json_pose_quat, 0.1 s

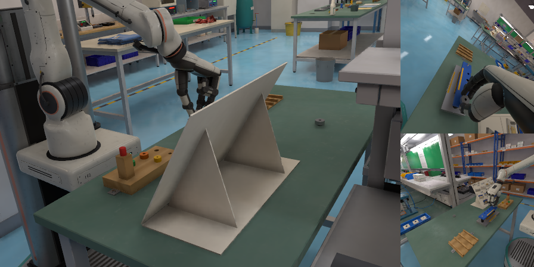R 417 209 107, 1 0 -100, 18 98 0, 19, tips 22 46 176, 34 85 178, 8 87 177, -14 60 80, -31 60 72. Base. Camera 1080 -646 465, -57 73 -37, 81 59 -7
{"arm": {"position": [0.417, 0.209, 0.107], "rotation": [0.004, 0.088, 0.996, 0.002], "gripper": 0.019, "thumb": [0.022, 0.046, 0.176], "index": [0.034, 0.085, 0.178], "middle": [0.008, 0.087, 0.177], "ring": [-0.014, 0.060, 0.080], "little": [-0.031, 0.060, 0.072]}, "base": [0.000, 0.000, 0.000]}

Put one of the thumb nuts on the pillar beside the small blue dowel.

{"arm": {"position": [0.417, 0.209, 0.103], "gripper": 0.004, "thumb": [0.023, 0.059, 0.172], "index": [0.032, 0.076, 0.175], "middle": [0.009, 0.082, 0.176], "ring": [-0.014, 0.060, 0.079]}}
